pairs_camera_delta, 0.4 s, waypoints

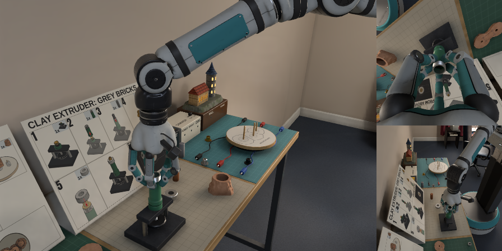R -78 124 771, -3 91 42, -91 -19 37, 23, tips 0 -19 146, 19 -6 146, 11 16 147, -11 16 147, -18 -6 146. Camera 584, 2 -91 -41

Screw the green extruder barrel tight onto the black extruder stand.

position x=+1 y=+1 z=+0 rotation rx=-0.6 ry=+15.0 rz=+6.7 grip=-15 thumb thumb_x=-1 thumb_y=+15 thumb_z=-8 index index_x=-19 index_y=+5 index_z=-11 middle middle_x=-12 middle_y=-17 middle_z=-12 ring ring_x=+12 ring_y=-19 ring_z=-13 little little_x=+22 little_y=+6 little_z=-14
